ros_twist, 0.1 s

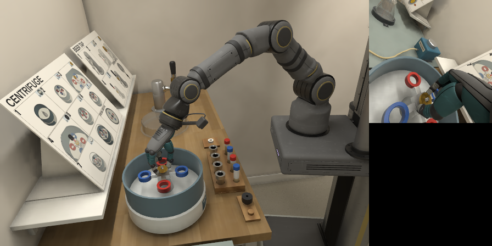R 521 364 132, 0 0 -100, 71 71 0, 14, tips 13 19 104, 13 55 106, 6 37 57. Base. Camera 339 905 563, 17 -87 -47, -99 -15 -9

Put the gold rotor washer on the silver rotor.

twist: {linear: {x: 0.000, y: 0.000, z: -0.003}, angular: {x: 0.00, y: 0.00, z: 0.00}}
gripper: {position: 0.000}
thumb: {thumb_x: 0.000, thumb_y: 0.000, thumb_z: 0.000}
index: {index_x: 0.000, index_y: 0.000, index_z: 0.000}
middle: {middle_x: 0.000, middle_y: 0.000, middle_z: 0.000}
cmd_vel: {linear: {x: 0.000, y: 0.000}, angular: {z: 0.00}}
